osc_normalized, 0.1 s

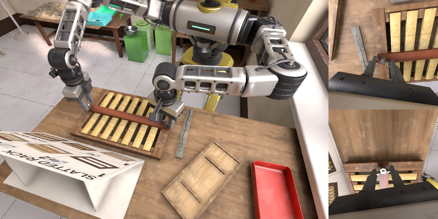R 530 -293 61, 0 -2 -100, -91 -41 0, 37. L 457 31 63, 0 0 -100, -11 -99 0, 37. Base. Camera 754 202 553, -54 -32 -77, -49 87 -2

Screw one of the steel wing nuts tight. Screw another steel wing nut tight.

[-0.001, 0.000, 0.000, -0.001, -0.013, -0.004, 0.39, 0.000, 0.000, 0.000, 0.000, 0.000, 0.000, 0.39, 0.000, 0.000, 0.000]
